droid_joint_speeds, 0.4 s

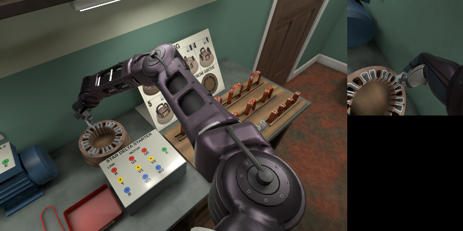R joints 92 47 -121 66 82 -29 33, 631 -332 125, 0 0 -100, 100 -5 0, 3, tips 13 27 105, 14 50 105, 6 37 56, -8 35 49, -18 34 45. Torso joints 713. Base. Camera 106 -46 674, 32 -59 -74, -90 -44 -4

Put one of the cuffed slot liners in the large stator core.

[-0.02, -0.05, 0.01, -0.06, 0.02, -0.05, 0.09, 1.00, 0.000, 0.000, 0.000, 0.000, 0.000, 0.000, 0.000, 0.000, 0.000, 0.000, 0.000, 0.000, 0.000, 0.000, 0.000, 0.000, 0.000, 0.000, 0.000]
